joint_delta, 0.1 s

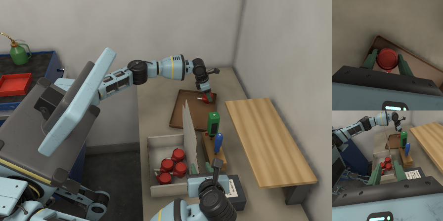R joints 121 12 -39 46 114 -98 -60, 632 -50 1068, -24 88 -42, 97 26 0, 35. L joints 123 57 -91 43 92 -67 -2, 650 636 800, 33 8 -94, 22 -98 0, 55. Torso joints 282. Base. Camera 621 -578 1788, -13 73 -68, 99 16 -2

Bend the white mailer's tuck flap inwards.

L500503500504499500502485 B500500500
